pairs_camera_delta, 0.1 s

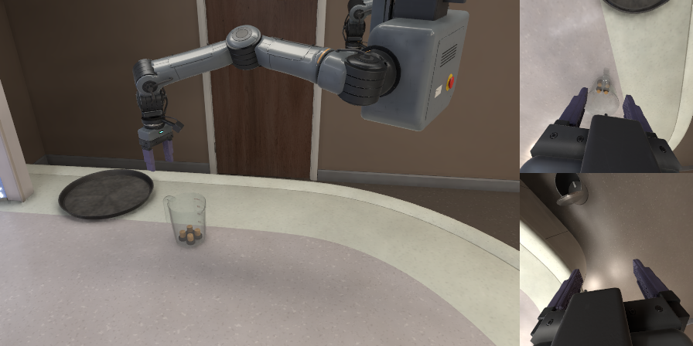R 385 -400 1874, 2 88 48, 59 -39 70, 94. L -312 -34 1390, 3 88 47, 58 -40 71, 66. Base. Camera 1809, -2 -88 -48

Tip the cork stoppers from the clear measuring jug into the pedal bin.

R: position x=+0 y=+0 z=+0 | L: position x=+6 y=+31 z=+13 rotation rx=-0.4 ry=+0.0 rz=-0.4 | base forward=+0 left=+0 turn_left=+0.0
